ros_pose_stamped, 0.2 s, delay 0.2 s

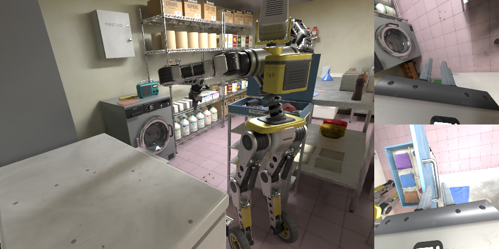R 488 -549 1240, 20 15 -97, 54 -84 -2, 24. L 418 271 939, 42 -1 -91, -91 3 -42, 22. Base. Camera -746 714 1266, 89 -29 -34, -33 -94 -6
right_pose: {position: {x: 0.4883, y: -0.5490, z: 1.2396}, orientation: {x: -0.952, y: -0.280, z: -0.120, w: 0.045}}
right_gripper: {position: 0.0240}
left_pose: {position: {x: 0.4179, y: 0.2706, z: 0.9388}, orientation: {x: -0.678, y: 0.702, z: -0.155, w: 0.151}}
left_gripper: {position: 0.0218}
base: {forward: 0.0000, left: 0.0000, turn_left: 0.000}

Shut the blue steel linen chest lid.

right_pose: {position: {x: 0.4921, y: -0.5467, z: 1.2238}, orientation: {x: -0.952, y: -0.280, z: -0.120, w: 0.045}}
right_gripper: {position: 0.0257}
base: {forward: 0.0002, left: 0.0001, turn_left: 0.000}
